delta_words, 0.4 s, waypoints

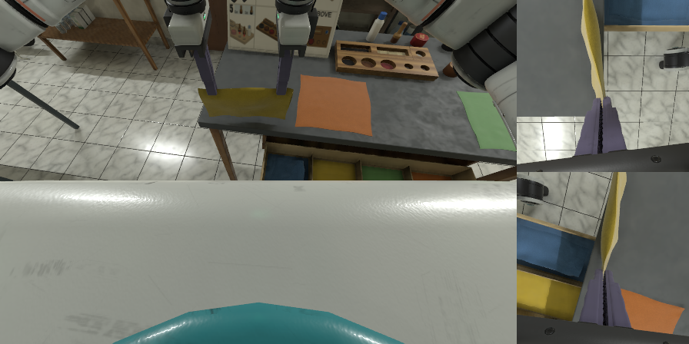R 60 321 382, 0 100 -1, 0 1 100, 2. L -121 321 381, 0 100 -1, 0 -1 -100, 2. Base. Head 0 66. Camera 1262, 0 91 41, 100 0 0

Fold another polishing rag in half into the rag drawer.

R left 2 up 1 near 1 tipaway 1 close 1 L left 1 up 2 near 1 tipaway 0 close 1 B403491608 E500500
